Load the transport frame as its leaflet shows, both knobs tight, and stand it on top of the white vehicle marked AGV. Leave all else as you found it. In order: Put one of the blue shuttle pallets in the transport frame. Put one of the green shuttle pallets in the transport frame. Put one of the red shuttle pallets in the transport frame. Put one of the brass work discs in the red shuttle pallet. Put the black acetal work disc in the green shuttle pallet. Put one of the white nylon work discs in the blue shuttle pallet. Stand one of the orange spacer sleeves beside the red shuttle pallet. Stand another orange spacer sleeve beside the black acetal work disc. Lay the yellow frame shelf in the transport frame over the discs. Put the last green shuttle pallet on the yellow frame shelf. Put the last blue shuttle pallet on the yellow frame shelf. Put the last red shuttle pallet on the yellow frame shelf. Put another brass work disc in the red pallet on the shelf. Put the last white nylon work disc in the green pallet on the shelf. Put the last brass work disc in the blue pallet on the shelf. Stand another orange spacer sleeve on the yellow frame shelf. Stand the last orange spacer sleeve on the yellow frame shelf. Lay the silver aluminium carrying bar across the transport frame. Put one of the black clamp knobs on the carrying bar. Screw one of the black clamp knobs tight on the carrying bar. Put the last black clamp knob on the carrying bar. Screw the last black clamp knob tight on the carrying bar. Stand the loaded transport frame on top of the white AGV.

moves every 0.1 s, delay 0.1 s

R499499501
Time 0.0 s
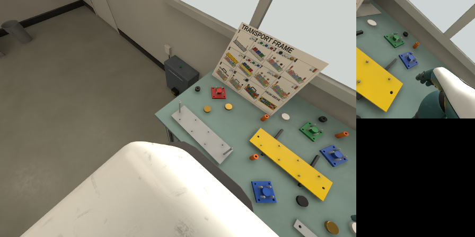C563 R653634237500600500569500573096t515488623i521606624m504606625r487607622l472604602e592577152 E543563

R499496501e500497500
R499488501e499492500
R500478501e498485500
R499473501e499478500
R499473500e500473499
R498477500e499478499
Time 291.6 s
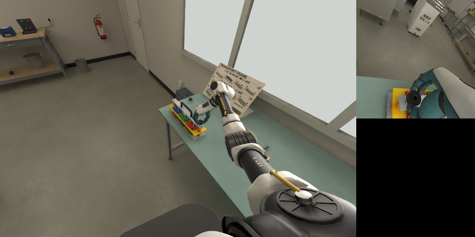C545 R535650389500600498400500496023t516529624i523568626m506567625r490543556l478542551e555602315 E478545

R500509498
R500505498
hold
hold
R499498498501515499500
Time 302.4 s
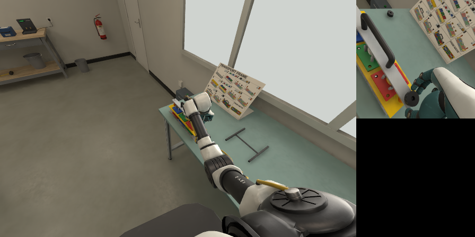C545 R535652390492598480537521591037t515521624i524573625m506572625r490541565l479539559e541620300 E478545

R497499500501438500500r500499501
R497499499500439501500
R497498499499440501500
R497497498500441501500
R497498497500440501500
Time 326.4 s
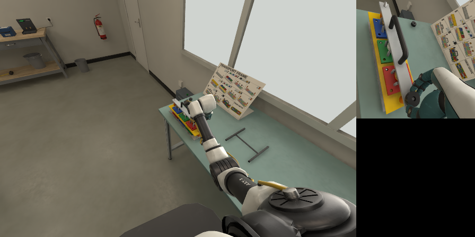C545 R535653389489598482546521586024t516527624i524567625m506566625r490542556l478542551e540620299 E478545

R501498495499564499500t501521493i498488497m500487495
R500499495499562499500r500501500
R500499495499563499500
R499498495499563500500m499489496
R499498495499562500500
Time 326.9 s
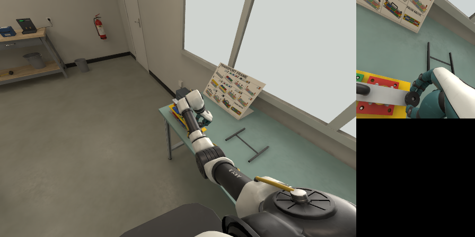C545 R535653389479598501598521498024t516527624i524566625m507565625r490543556l478542551e529611309 E478545

R498498495499559500500
R498498495499550500500
R498498495499538500500
R498498496499522500500
Ri499491497
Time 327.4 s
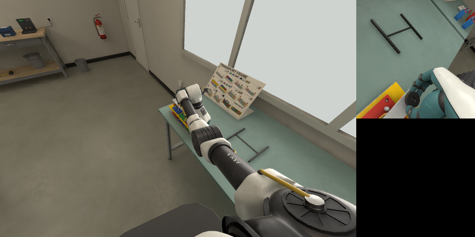C545 R535653389486598515569520430024t515526624i524565625m506564625r490543556l478542551e526596319 E478545

hold
R499498496
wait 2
Rt501521494i498492498m500491497
R499496497t501510498i499496499m500496499
R499495497500497500500t500499500i500501500m499500500
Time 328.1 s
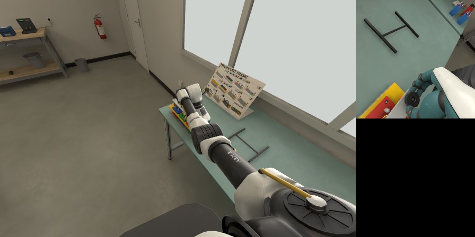C545 R535653389486598515568520429024t515526624i524565625m506564625r490543556l478542551e526596319 E478545

R499495497500487500500t500498500i500502500m500502500
R500496498501475501500t500496500i500504500m500504500
R500497499501463501500i500504500m500505500
R501498500500454500500t500497500
R501499501500450499500m500504500r500500503l500500502
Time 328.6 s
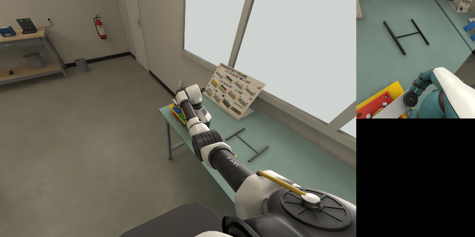C545 R535652389481598510586521454032t515522624i524569625m506568625r490543556l478542551e527603315 E478545

R500499501500449499500i500501500r500500504l500500503
R499499501501450498500r500499503l500499503
R499498500502449496500i499501500r500497504l501498505
R498498499503449494500r500498504
R498498499505449493500r500500503l500500503
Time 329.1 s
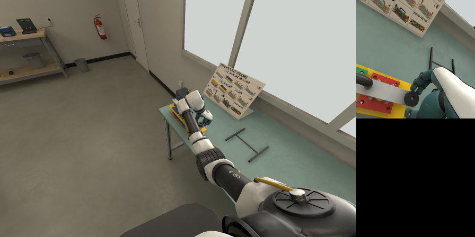C545 R535652389485599492587517547036t515521624i524572625m506572625r490541561l478540556e532618301 E478545

R498499498507450494500r500501503l500500502
R498501498508451495500r500500502
R499502498507457496500l501499502
R499502498506466498500r500499501l501499501
R499501498504480500500
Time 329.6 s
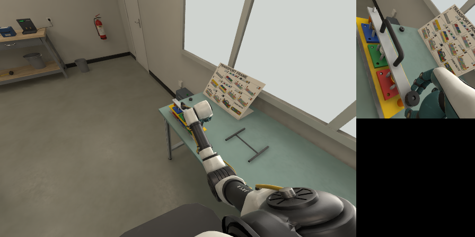C545 R535653389500600498525502597037t515521624i523572625m506572625r490541565l479539559e544626290 E478545

Rr500500501
hold
R499498499500500500500
hold
hold
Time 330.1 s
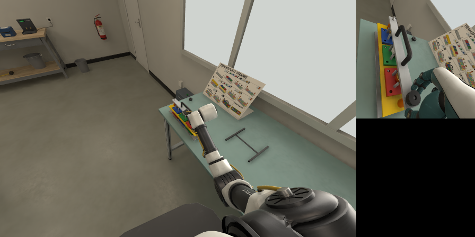C545 R535654389500600500513500599037t515521624i523572625m506572625r490540566l479539560e546627289 E478545

R500499500
R499499501
R499498501
hold
hold
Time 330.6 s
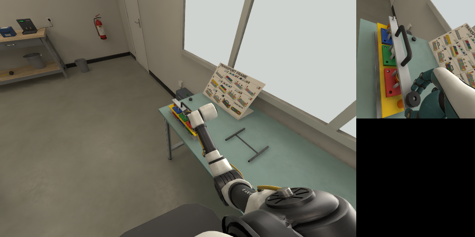C545 R535654390500600500513500599037t515521624i523572625m506572625r490540566l479539560e546626289 E478545

Rt500506500i500496500m500495500
Rt500512500i500490500m500489500
Rt500512500i500490500m500489500
Rt500503499i500501500m500500499
Rt501514495i499498498m500497497r500500498l500501498
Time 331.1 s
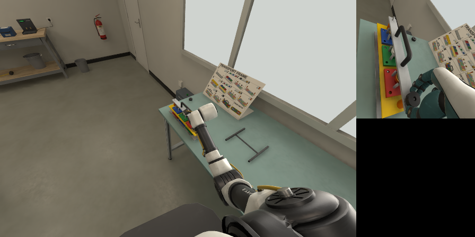C545 R535654390500600500513500599026t515525625i524566626m506566626r490540566l479539560e546626290 E478545

Rt503526490i498492496m500491494r500500497l500500497
R499498499500502500500t503530488i498487496m500487494l501500497
R499497500500513500500t503528489r500500497l501500497
R500497500500524500500t502529489i499486496m499485495r500500497
R500497500501531500500l500500498
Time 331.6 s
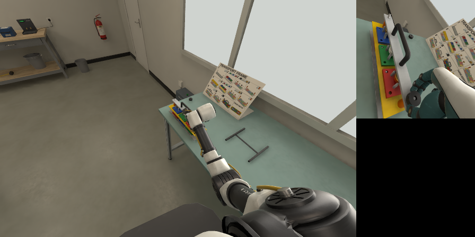C545 R535654390499600499529501596023t514528624i524566624m507566624r490540562l479539556e542626290 E478545

R500497499501534499500t505529489r500500497l500500498
R500498499500535499500
R500498499500535499500t508530489i497489497m499484494r500501497l500501498
R501498498500534500500
R501498498500534500500
